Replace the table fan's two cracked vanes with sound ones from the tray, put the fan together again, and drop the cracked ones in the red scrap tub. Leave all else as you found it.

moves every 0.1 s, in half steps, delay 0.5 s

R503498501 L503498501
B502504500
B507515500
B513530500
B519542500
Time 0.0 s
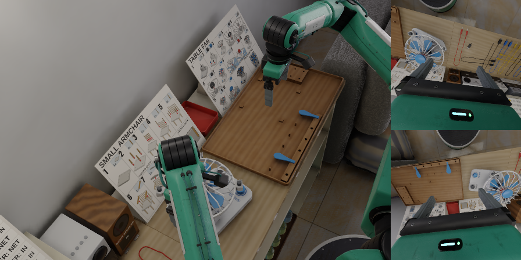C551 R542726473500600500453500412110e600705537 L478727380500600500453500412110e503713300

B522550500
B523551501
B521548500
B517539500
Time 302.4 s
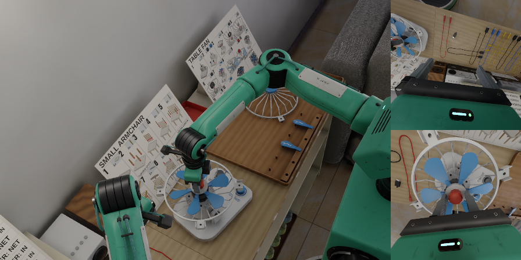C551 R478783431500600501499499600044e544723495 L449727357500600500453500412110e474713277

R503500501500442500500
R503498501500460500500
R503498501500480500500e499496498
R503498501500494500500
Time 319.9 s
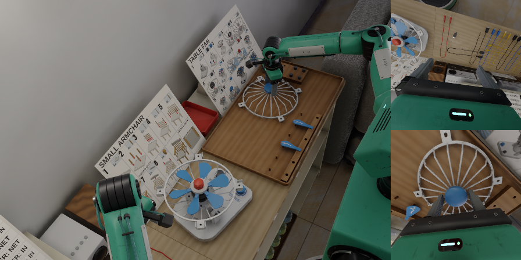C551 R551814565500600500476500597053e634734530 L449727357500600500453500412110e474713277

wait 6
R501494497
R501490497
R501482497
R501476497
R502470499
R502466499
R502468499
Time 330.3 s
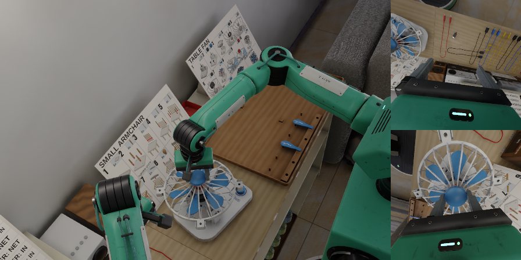C551 R478774430500600500400500496052e545720496 L449727357500600500453500412110e474713277

R503500501
hold
hold
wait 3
R503488501
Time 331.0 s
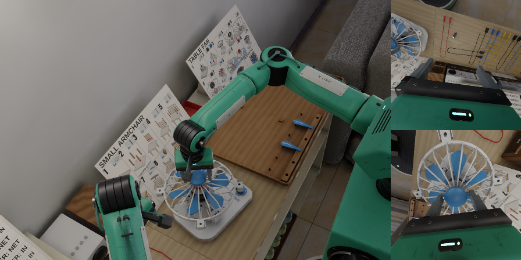C551 R478775430500600500400500497066e544720495 L449728357500600500453500412110e474713277

R503474501
R504458502
R506448506500500500497
R518452524500502500507
R533464546500506500497
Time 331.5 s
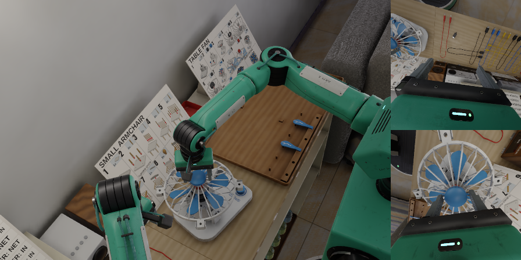C551 R478775430500600500400500496066e544720495 L449727357500600500453500412110e474713277

R548482567500508500500
R555498581500508500496
R559506588500508500500
R560506585500508500496
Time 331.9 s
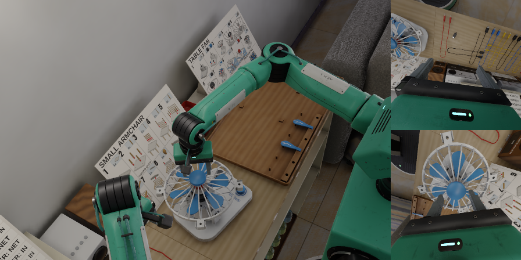C551 R479765432500600500400500497063e546715497 L449727357500600500453500412110e474713277

R559504584500510500500e577504555
R560504585500510500496
R558504586500508500500
R559508588499508498497
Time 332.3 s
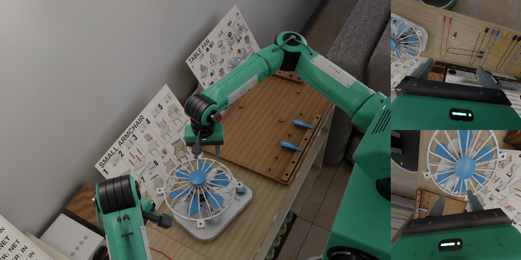C551 R489763448499600500400499503056e560716509 L449727357500600500453500412110e474713277

R557508585501510497500
R558512582502510499500
R558514582500508500500
R561516583500508500497e586512522
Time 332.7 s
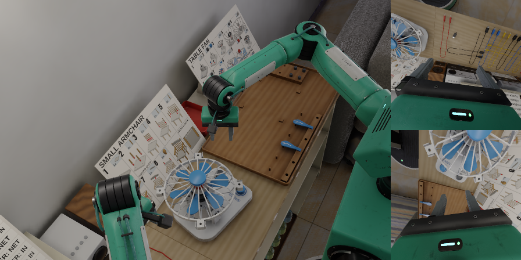C551 R501765466499600500400499509048e577717521 L449727357500600500453500412110e474713277

R559518584500508500500
R557518580500506500500
R558520582502506499500
R560522581502508499497
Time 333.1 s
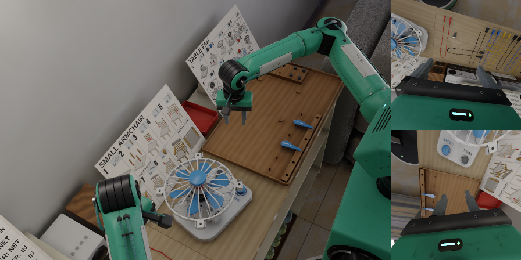C551 R513767484499600500401499516045e596721528 L449727357500600500453500412110e474713277

R560522581500508500507
R558522582500508500500e571508499
R558522582502508499500
R557522580502508499497
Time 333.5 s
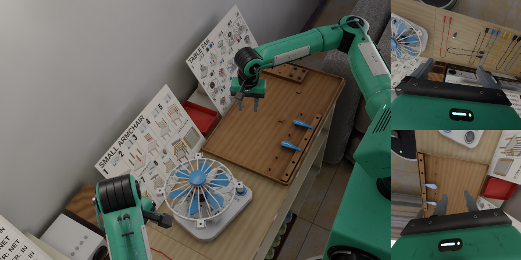C551 R525772502499600500402499521042e614724531 L449727357500600500453500412110e474713277

R557520580500508500500
R556518578500506500500
R559520579500506500500
R559520579502508499497
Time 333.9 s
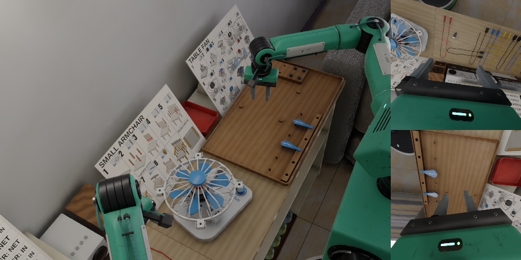C551 R538777519500600500404500527039e630726531 L449727357500600500453500412110e474712277

R559520579502508499507
R558520582501508502500
R558518582501508502500
R559520579502508499497
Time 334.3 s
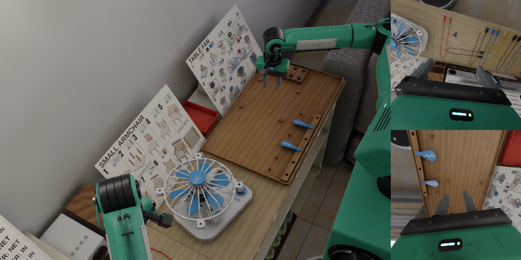C551 R550782537500600499405500532036e643729529 L449727357500600500453500412110e474712277

R557520580502508499500
R557518580500508500497
R557520580500506500500
R556522578502506499500
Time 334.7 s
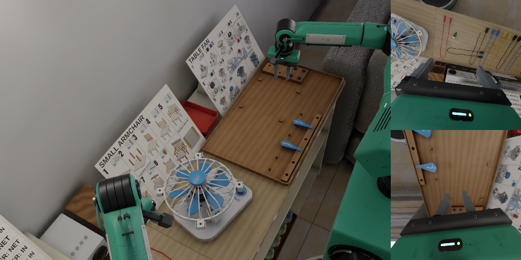C551 R562786555499600500407499537033e652730526 L449727357500600500453500412110e474712277

R552532572502508499500
R545540562
R533552546503504501500
R520560530503502501503
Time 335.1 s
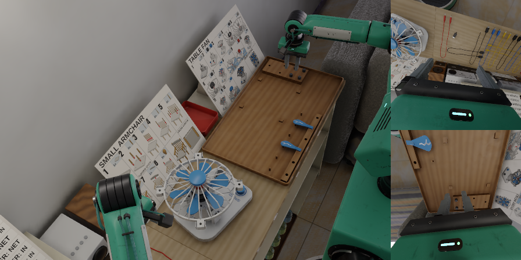C551 R574791572500600499409500542029e655730525 L449727357500600500453500412110e474712277

R512562516
R508558509
R507546508e481502506 Le499502503
R506536506500502500503
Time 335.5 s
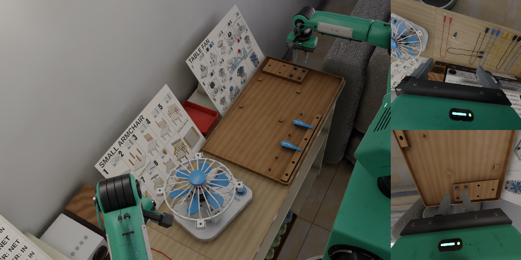C551 R583800586500600500411500546029e654732526 L449727357500600500453500412110e474712277

R502522503500502500495
R503518501
hold
hold
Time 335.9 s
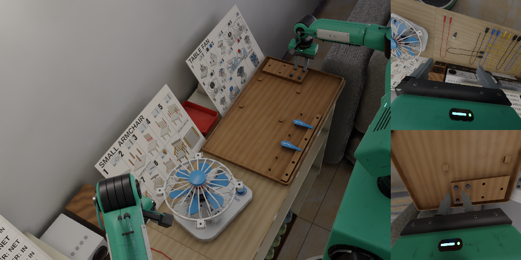C551 R586813589500600500411500546032e651733527 L449727357500600500453500412110e474713277

R501496497
hold
hold
hold
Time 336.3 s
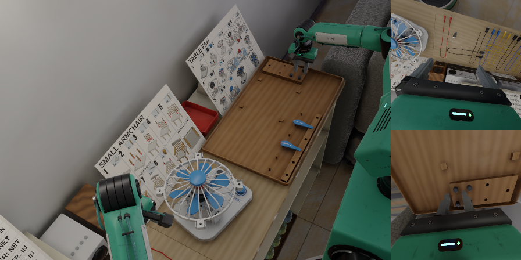C551 R586817590500600500412500547027e649734527 L449727357500600500453500412110e474713277

hold
hold
R499496494
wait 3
R499502498
R499506498
R500514496
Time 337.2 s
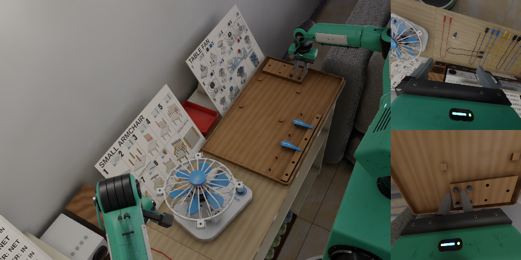C551 R586817590500600500412500547027e649734527 L449727357500600500453500412110e474713277

R501522495
R502526496
R502524499
R502516499
R501510497
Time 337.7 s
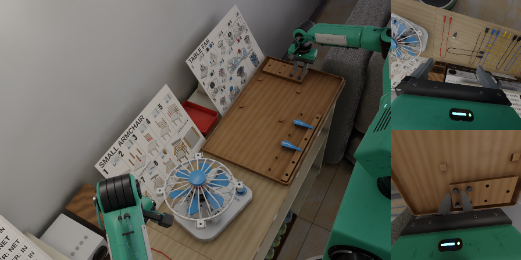C551 R585818590500600500412500547027e649734527 L449727357500600500453500412110e474713277

hold
hold
hold
R502496499501500502495
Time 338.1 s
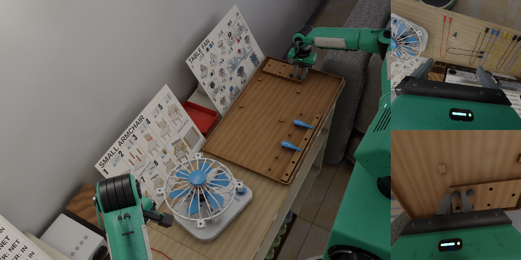C551 R585823589500600500412500547027e647735528 L449727357500600500453500412110e474713277

R503496498501500502473
hold
hold
hold
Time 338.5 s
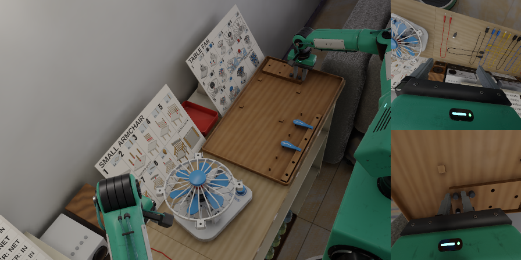C551 R585825589500600500412500547027e647736528 L449727357500600500453500412110e474713277

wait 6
R501490497
R501480497
R501464497
R500452496
R496446489500496500500
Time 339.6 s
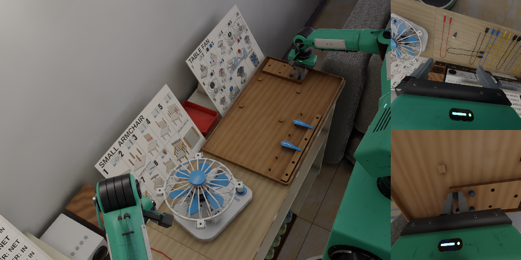C551 R586825589499600500412499547013e647736528 L449727357500600500453500412110e474713277

R491444475500490500500
R480450449500480500500
R469456426500472500500
R464460412499466498500
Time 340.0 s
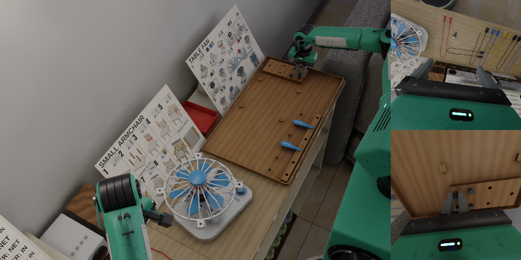C551 R586819589499600500412499547013e650734527 L449727357500600500453500412110e474713277

R461464412499466498500
R461464412500466500500
R461464407498464501500
R462462409498464501500
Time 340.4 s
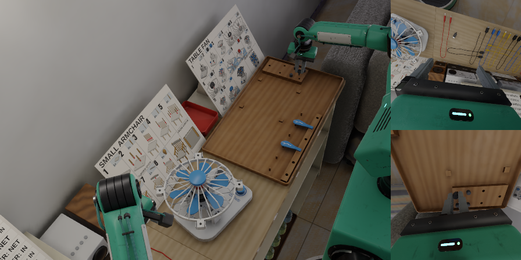C551 R582809580499600500406499535013e655732525 L449727357500600500453500412110e474713277

R462464409500464500500
R462464409500464500500
R464466408497464499500
R462464409497464499500
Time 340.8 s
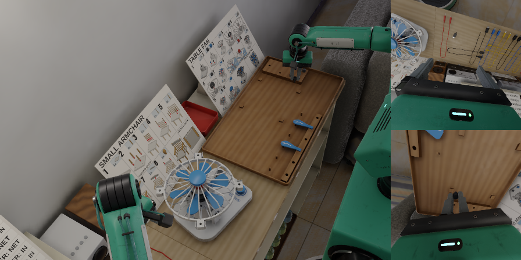C551 R573801561499600501400499510013e658731524 L449727357500600500453500412110e474713277

R462464409500466500500
R462464409500466500500e466490513 Le499500503
R463466411498464501500
R461464412498464501500
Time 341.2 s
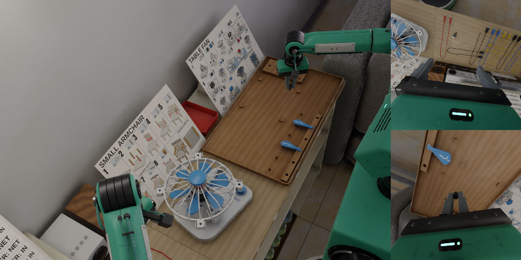C551 R565794542499600500401500483013e657731524 L449727357500600500453500412110e474713277

R460466410499466498500
R461464412500466500500
R463464411500464500500
R462466409498464501500e428484511
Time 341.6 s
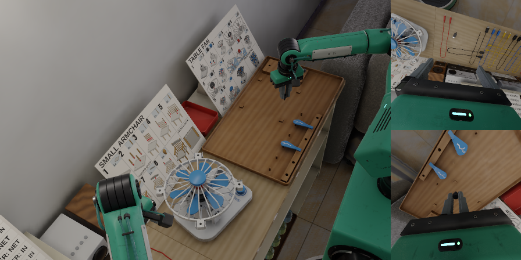C551 R557787524499600500409499459013e651730527 L449727357500600500453500412110e474713277

R459472408498466501500
R456480407500466500500
R454488407500466500500
R451494406500466500500
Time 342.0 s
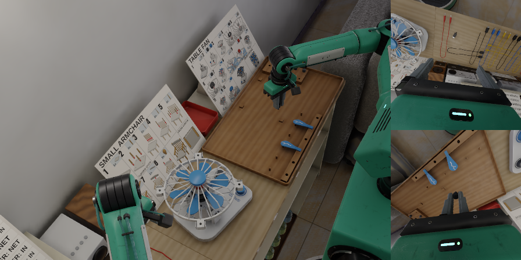C551 R549780505500600500423500437013e639728530 L449727357500600500453500412110e474712277

R451496406498466501500e394488491
R451496406498466501500
R451494406498466501500
R453496405500466500500
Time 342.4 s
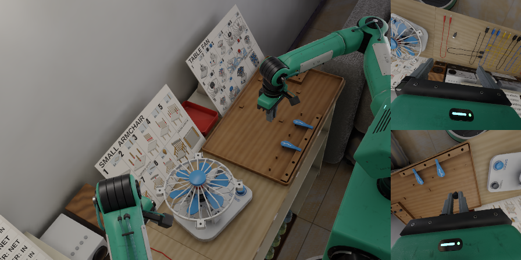C551 R540776488500600500439500421013e626726531 L449727357500600500453500412110e474713277

R453498409500468500500e393492466
R456498415500470500500
R461496423498472501500
R467496429498474501500
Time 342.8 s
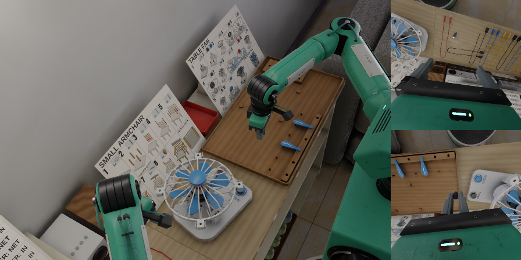C551 R528775465500600500463500407013e597723528 L449727357500600500453500412110e474713277

R470498439498478501500
R474504446500480500500
R479508455501486502500e453500469
R485510465499490503500
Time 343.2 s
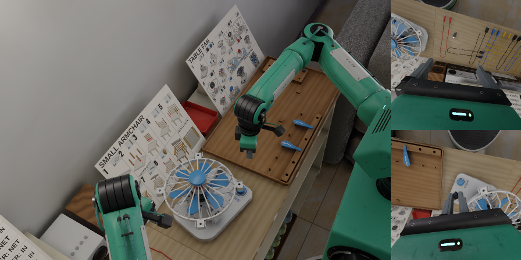C551 R518774447501600500485500401013e576722520 L449727357500600500453500412110e474713277

R490510474498494501500
R495510482500496500500
R496506489500496500500
hold
